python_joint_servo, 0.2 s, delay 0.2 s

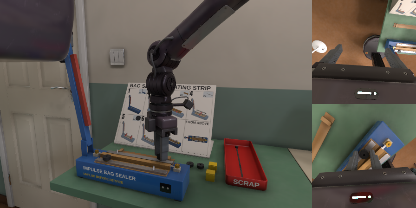R joints 93 39 -126 110 -57 -10 -157, 391 -176 88, 0 0 -100, -72 -70 0, 29. L joints 139 44 -131 97 -83 32 132, 494 289 402, 0 0 -100, 0 -100 0, 110. Torso joints 831. Base. Camera -130 -349 341, 92 33 -18, 34 -94 0
right.servo_j([1.615, 0.688, -2.200, 1.926, -0.990, -0.169, -2.733])
right.gripper.move(0.029)
left.servo_j([2.427, 0.766, -2.291, 1.687, -1.449, 0.564, 2.307])
left.gripper.move(0.110)
torso.move(0.831)
base.move(0.000, 0.000, 0.000)

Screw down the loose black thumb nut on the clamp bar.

right.servo_j([1.613, 0.690, -2.200, 1.928, -0.985, -0.172, -2.734])
right.gripper.move(0.020)
left.servo_j([2.426, 0.766, -2.291, 1.685, -1.449, 0.565, 2.306])
